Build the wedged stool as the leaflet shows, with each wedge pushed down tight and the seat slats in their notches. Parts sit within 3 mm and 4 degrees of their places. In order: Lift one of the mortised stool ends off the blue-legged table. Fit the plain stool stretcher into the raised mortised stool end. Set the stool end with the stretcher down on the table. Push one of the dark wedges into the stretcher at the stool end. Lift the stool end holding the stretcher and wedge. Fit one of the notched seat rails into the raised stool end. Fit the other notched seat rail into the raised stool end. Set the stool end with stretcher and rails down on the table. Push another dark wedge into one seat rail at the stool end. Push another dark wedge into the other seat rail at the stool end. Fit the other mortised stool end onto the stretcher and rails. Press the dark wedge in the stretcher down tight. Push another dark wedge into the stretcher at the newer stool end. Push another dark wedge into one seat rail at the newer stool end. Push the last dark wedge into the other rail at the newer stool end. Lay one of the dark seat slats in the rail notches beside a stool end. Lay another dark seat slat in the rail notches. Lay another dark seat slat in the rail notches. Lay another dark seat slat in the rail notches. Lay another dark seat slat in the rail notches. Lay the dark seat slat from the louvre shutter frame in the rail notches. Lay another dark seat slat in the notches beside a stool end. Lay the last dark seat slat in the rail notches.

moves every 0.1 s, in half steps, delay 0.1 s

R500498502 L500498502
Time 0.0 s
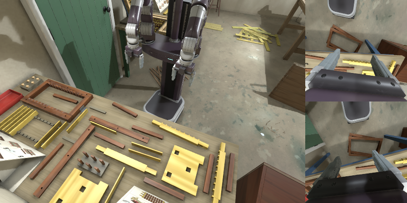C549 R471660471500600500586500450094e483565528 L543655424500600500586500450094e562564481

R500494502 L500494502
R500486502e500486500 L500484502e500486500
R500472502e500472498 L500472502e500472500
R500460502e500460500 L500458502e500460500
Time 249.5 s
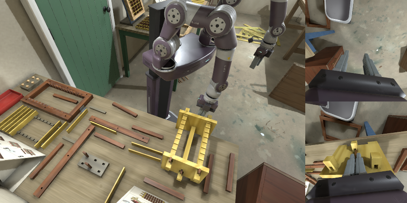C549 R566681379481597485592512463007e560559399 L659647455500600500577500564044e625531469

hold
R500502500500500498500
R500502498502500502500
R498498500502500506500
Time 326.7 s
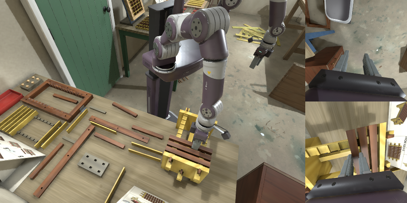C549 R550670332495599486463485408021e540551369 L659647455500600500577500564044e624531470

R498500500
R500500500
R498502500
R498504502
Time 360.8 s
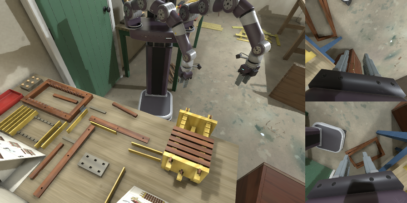C549 R550689455500600500538500407041e518585492 L630661428500600499595500533044e601566479

B498450428
B498446423
B497444420
B497442418
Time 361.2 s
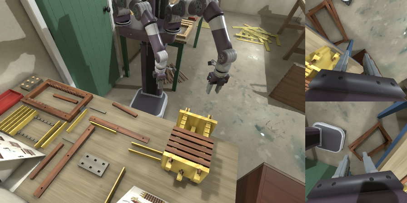C549 R507690452499600500517500401041e485585496 L579662409500600500599500512044e563566466

B497442417
B497443419
B497445422
B498448427
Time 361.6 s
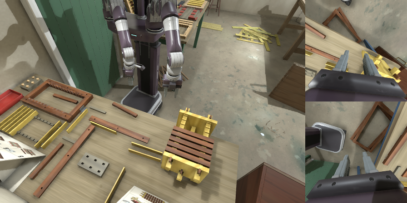C549 R458690461500600500493500400041e447585509 L519661402500600500599500488044e516566461

B498453432
B499458439
B499463448
B500470457
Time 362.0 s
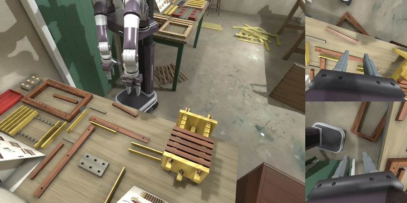C549 R422689477500600500474500403041e419585526 L470661407500600500595500469044e477567465

B500477468
B500485479
B500493490
B504498497
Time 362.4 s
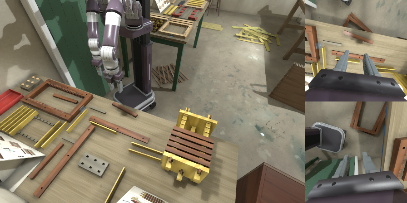C549 R407689486500600500466500406041e406585536 L449661412500600499592500462044e458567470

B512500500
B522500501
B532499501
B542498501
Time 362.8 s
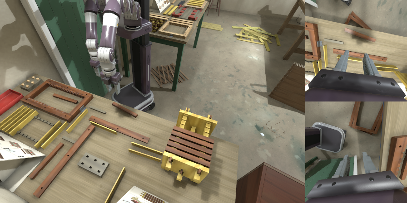C549 R403689481499600500466499406041e402585534 L445661408499600499592500461044e454567467

B550498500
B555498500
B559498500
B563498500
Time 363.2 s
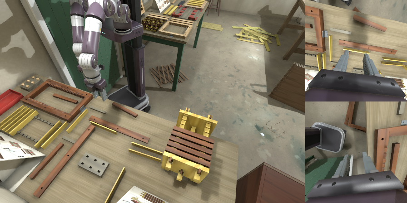C549 R386690468499600500466500406041e387585521 L428661394500600500592500461044e438567454

B564498500
B563497500
B560497500
B555498500
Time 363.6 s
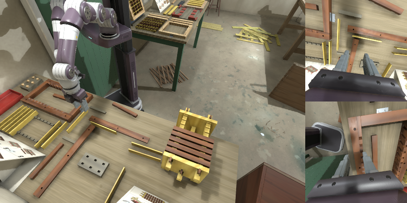C549 R366690450500600500466500406041e367585504 L408662376500600500592500461044e419567437

B549498500
L504496506 B542498500
B533499500
B523499500
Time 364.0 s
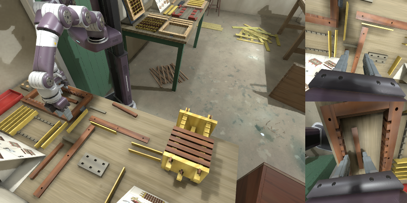C549 R351690437500600500466500406041e351585490 L393662364500600500592500461044e403566424

B512499500
hold
hold
hold
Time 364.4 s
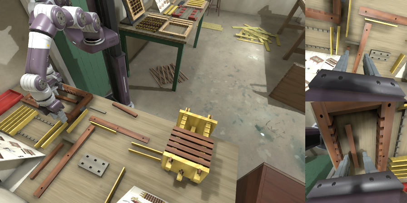C549 R348689435499600500466500406041e347585486 L390661361500600500592500461044e398566420

hold
hold
hold
hold
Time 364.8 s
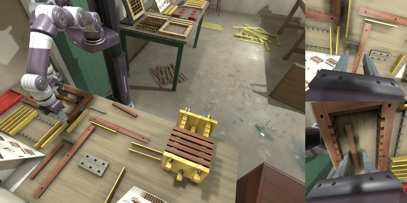C549 R348690434499600500466500406041e346585486 L390662361500600500592500461044e398567420

hold
R507508507
R513520509
R519530513
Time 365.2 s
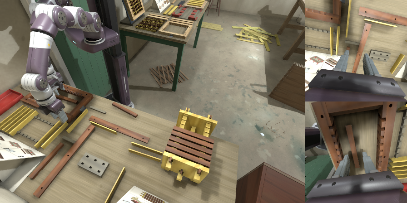C549 R349691435499600500466500406041e347586486 L390661361500600500592500461044e398566420

R521532514
R515522511
hold
R500500504
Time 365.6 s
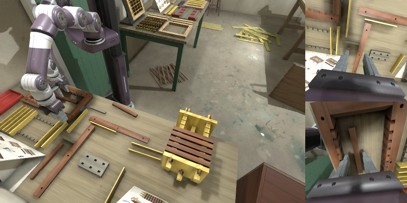C549 R352696437499600500466500406041e349590486 L390661361500600500592500461044e398566420

hold
hold
hold
R500506502
R500518502
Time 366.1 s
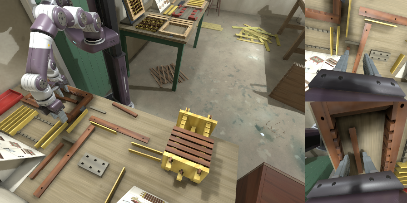C549 R352697437499600500466500406041e349590486 L390661361500600500592500461044e398567420

R498530502
R498536502
R498534502
R500528502
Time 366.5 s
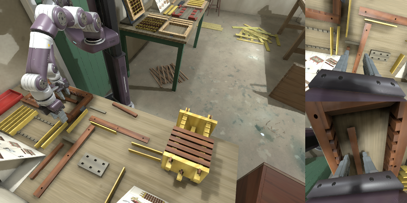C549 R352704437499600500466500406041e349595485 L390661361500600500592500461044e398566420

R500520502
R500518504
R500510502
R500506502
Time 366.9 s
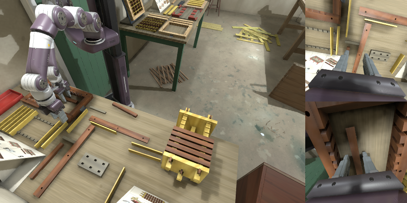C549 R352708437499600500466500406041e349600485 L390661361500600500592500461044e398566420

hold
hold
R500496504500502500460
hold
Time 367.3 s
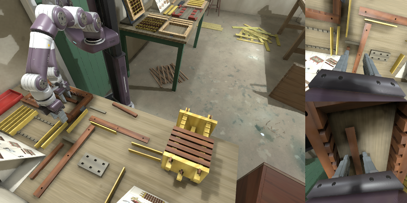C549 R352709437499600500466500406041e349601485 L390661361500600500592500461044e398566420

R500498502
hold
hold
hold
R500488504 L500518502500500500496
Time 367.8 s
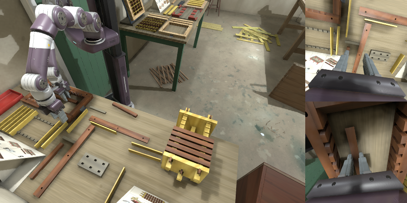C549 R352709437499600500466500406021e349601485 L390661361500600500592500461044e398566420

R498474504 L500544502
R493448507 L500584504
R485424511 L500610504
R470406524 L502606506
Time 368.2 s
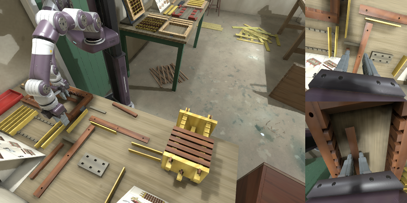C549 R351704437499600500466500406021e349596485 L390671361500600500592500461040e398573417

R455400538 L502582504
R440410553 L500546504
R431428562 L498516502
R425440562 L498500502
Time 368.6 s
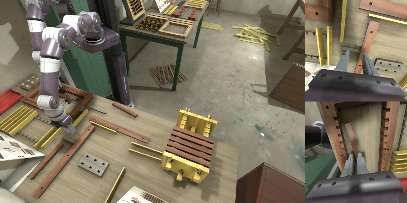C549 R343685444500600499466499406000e343575490 L390689361500600500592500461040e397586414

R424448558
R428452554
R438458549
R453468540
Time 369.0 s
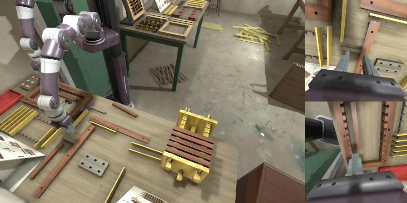C549 R328674455500600499466499406000e334562499 L390689361500600500592500461040e397587414

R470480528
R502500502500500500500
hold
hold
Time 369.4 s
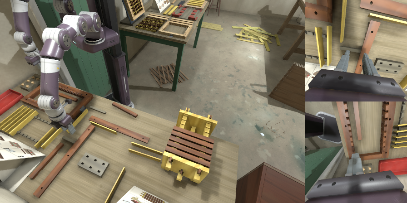C549 R322670460500600499466499406000e331557502 L390689361500600500592500461040e397587414

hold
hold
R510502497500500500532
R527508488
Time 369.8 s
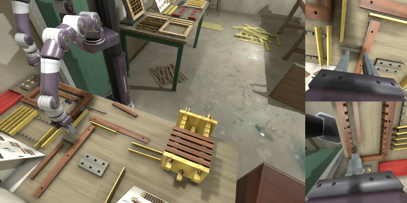C549 R323670459500600499466499406000e331558502 L390689361500600500592500461040e397587414

R552522470500502500500
R573540456
R586560449500504500500
R588576449
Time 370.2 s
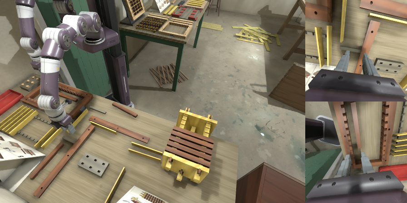C549 R332675453500600500465500406032e337564497 L390689361500600500592500461040e397587414

R577582456498502498500
R558576467
R533556481
R514536495
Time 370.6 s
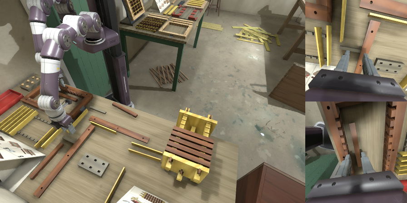C549 R348691443500600501463501407032e346581488 L390689361500600500592500461040e397587414

R502516500
R500506504498502500500
hold
hold
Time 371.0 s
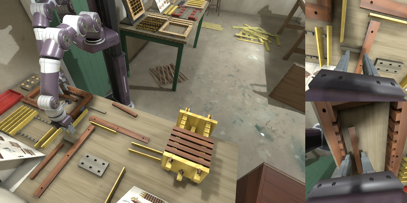C549 R349697442500600500463500407032e347586487 L390689361500600500592500461040e397587414

hold
R502508502
R502518502
R502528502500498500500
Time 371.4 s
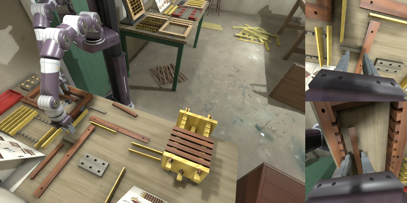C549 R350698442500600500462500407032e347587487 L390689361500600500592500461040e397587414

R502534504
R502534504
R500526504
R500522502
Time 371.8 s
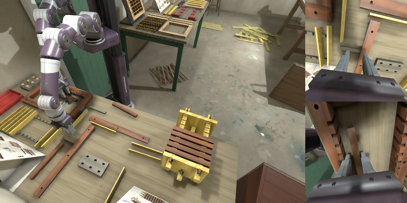C549 R350705442500600500463500407032e348593486 L390689361500600500592500461040e397587414

R500518502
R500512502
R500504502
R500500502
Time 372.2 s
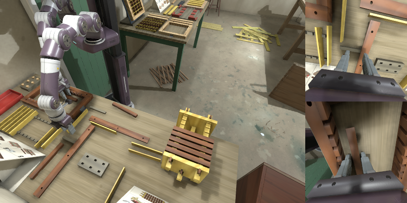C549 R350709442500600500463500407032e348597486 L390689361500600500592500461040e397587414

hold
R500498502498500500468
hold
hold
hold
